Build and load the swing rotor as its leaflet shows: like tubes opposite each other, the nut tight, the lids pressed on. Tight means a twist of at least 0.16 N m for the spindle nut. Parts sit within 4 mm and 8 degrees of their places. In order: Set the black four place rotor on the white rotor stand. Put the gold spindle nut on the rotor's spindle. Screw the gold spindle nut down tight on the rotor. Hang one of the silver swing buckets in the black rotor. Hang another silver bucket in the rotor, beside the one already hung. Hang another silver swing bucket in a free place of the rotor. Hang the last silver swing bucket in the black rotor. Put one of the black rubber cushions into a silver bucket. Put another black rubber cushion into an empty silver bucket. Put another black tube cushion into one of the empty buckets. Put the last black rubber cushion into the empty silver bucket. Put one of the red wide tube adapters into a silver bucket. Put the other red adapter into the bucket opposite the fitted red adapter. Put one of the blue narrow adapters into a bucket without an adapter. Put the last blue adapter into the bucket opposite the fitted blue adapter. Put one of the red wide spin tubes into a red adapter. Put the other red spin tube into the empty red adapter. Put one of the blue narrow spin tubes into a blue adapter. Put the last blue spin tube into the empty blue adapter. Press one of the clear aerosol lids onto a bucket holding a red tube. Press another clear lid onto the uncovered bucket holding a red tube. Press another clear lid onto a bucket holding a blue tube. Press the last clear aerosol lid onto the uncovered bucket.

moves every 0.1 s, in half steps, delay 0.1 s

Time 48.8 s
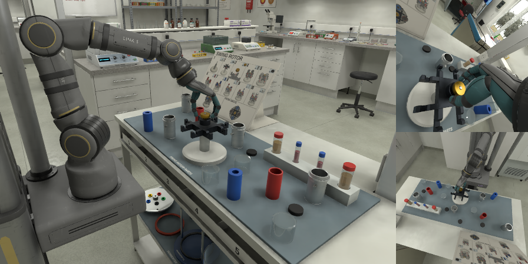C525 R505577451499600498599501514041t513513604i518567605m503566605e408518412

R504502499501378502500
R503502500501378502500
R503502500501374502500
R504500502501372502500
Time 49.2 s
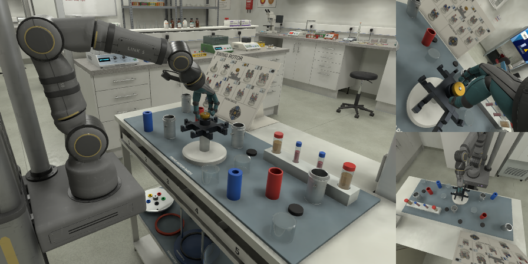C525 R505577451500600497560502580042t513513604i518567605m503566605e420517406

R504498502501370502500
R503498503501370502500t500504500i500496500m500497500
R501500502501370502500t500509500i500491500m500491500
R500502500501392502500t500503500i500495500m500496500
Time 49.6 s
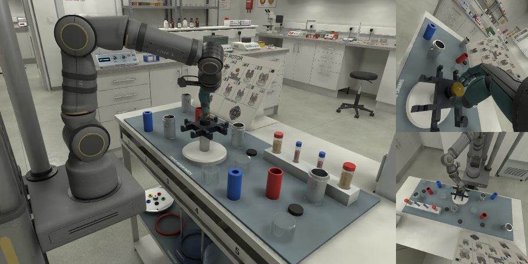C525 R504577451503600499481502598038t513514604i518565605m503565605e439518417

R500502500500472503500t500506500i499497500
R500502500500556503500t500510498i499495498m500499499
R497498500500610503500t501514497i499493498m500497499
R497498500501626502500
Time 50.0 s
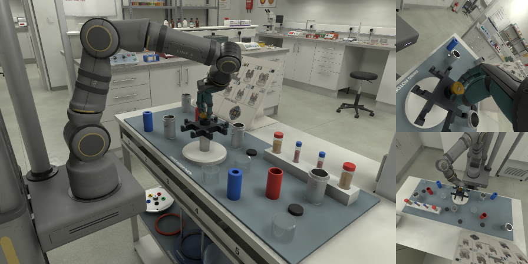C525 R505577451502600499474502597028t512520604i517559605m503561605e436517416

R498498501500630500500t503512497i500493499m500497500
R498498504500630500500i500492499m500497500
R498498504502626499500
R500498503502624499500t504512497i500491498
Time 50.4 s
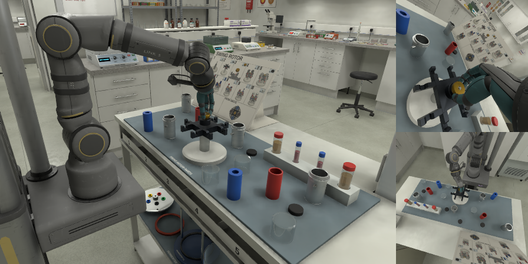C525 R505577451500600497554502584025t511521604i518559605m503559605e418517405

R500498503502624499500
R500498503500624500500
R500500503499624498500e472504574
R501500504499628498500
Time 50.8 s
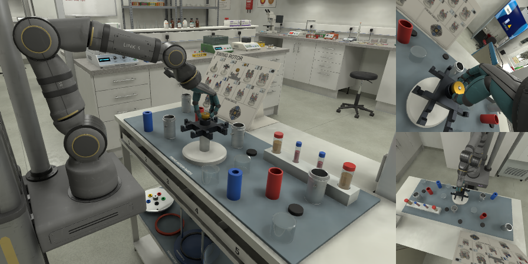C525 R506577450498600499598502521025t511522604i518560605m503559605e409518413

R501500504499630498500
R503500503499630498500
R501500502499630498500t505511498i499490498m500496499
R501498502500630500500
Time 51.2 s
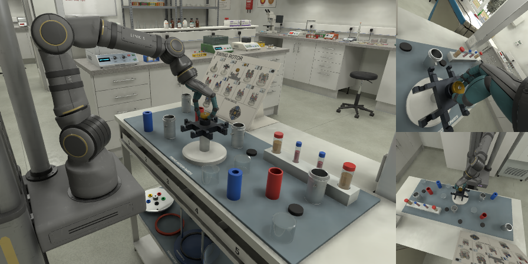C525 R505577450498600499582502442025t512522604i518560605m503559605e420517420

R503498500500630500500
R503498500500626500500
R503500500497588500500
R502500499497544500500
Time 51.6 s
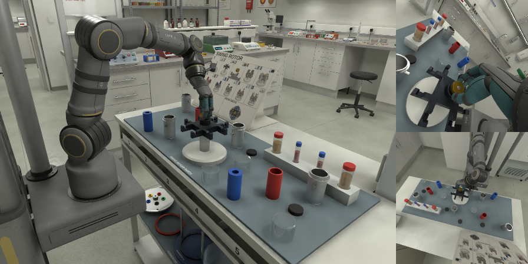C525 R505577449498600502515502401025t510522604i518560605m503558605e449521416

R500498500500488500500
Rt509512497
hold
hold
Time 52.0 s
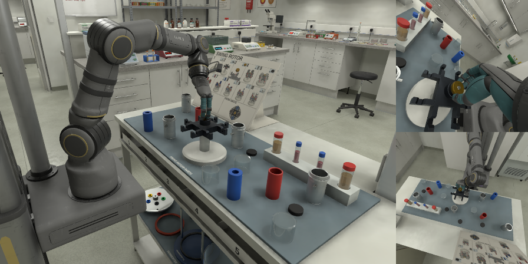C525 R505577449498600502516502401024t511522604i518560606m503557605e447520416

hold
R502500499500490500500t505508498i499492498m500499499
R502500499500474500500t501502500i500498500m500499500
R501500502500454500500t500499500i500501500m500501500
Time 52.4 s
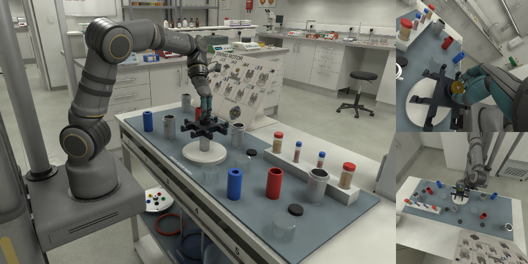C525 R505577449498600501520502402025t512521604i518560605m503557604e445519416

R501500502501434502500t500499500i500502500m500502500
R501500502501414502500t500498500i500502500m500502500
R500500500500398500500t500497500i500502500m500502500
R500498500500390500500t500493500i500505500m500506500
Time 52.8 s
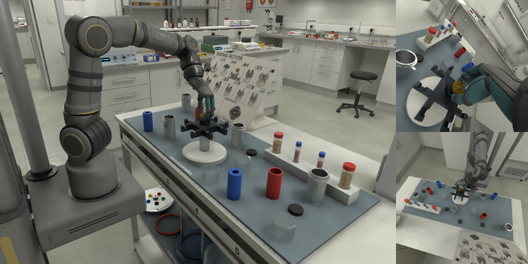C525 R505578450497600501561503421029t512520604i518563606m502560605e424517420

R503496500502388499500m501507500
R504496499502388499500t501495500i499502499
R504498499502388499500t501498500i499499499m501501500
R503498500502388499500
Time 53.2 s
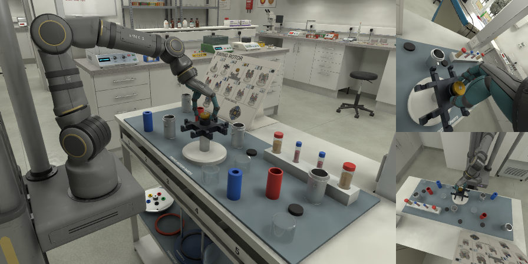C525 R505577450497600499598503481041t512513604i518567605m503567605e408518418

R503500500500386500500i500499500
R502500499500386500500
R503502497500394500500
R504502499502428499500
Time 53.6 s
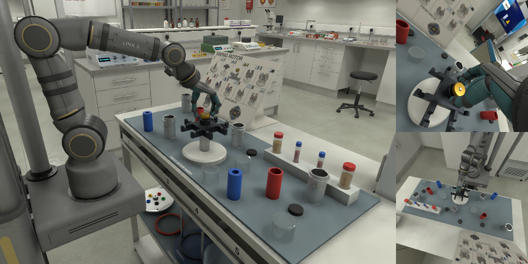C525 R505577451498600498586503551040t513513604i518565605m504566605e413517407

R503500500
R501500502500490500500
hold
hold
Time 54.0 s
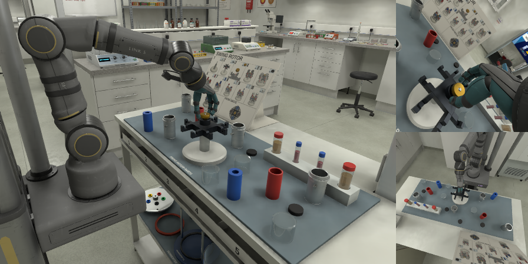C525 R505577451500600498572502569040t513513604i518565605m504566605e415517406

R504502499
R506502498t500503500i500498500m500498500
Rt500508500i500492500m500492500
Rt500512500i500489500m500489500
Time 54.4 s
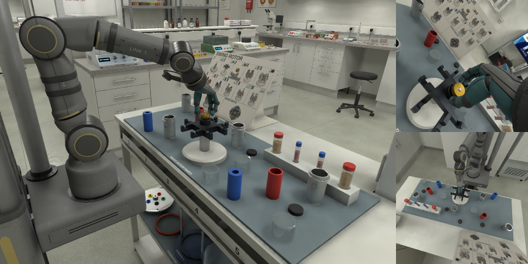C525 R506577451499600498572502570038t513514604i518564605m504565605e416517407

Rt500511500i500489500m500489500
Rt500502499i500501500m500502500
Rt501512497i500496498m500501499
Rt502522493i499489496m500497498
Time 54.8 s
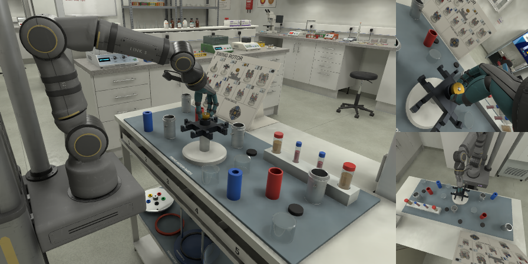C525 R506577451499600498572502569028t513518605i518558606m504558605e416517407

R503500500t502525491i499486495m500494497
Rt502527491i499484495m500492498
Rt502526491i499483495m500492498
hold
R504500499500502500500
R504500499500506500500
